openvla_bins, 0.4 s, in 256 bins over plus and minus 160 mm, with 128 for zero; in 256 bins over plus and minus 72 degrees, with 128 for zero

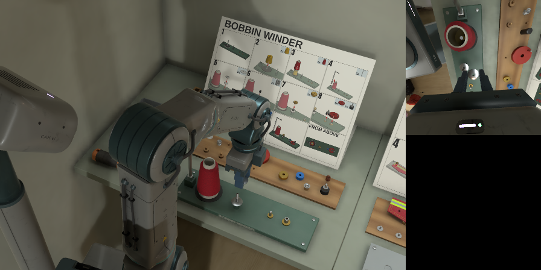R 94 102 1228, -1 69 72, 45 -64 62, 27. Base. Camera 1046, 1 -70 -72

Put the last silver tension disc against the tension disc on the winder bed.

123 148 123 128 128 128 49 128 128 128
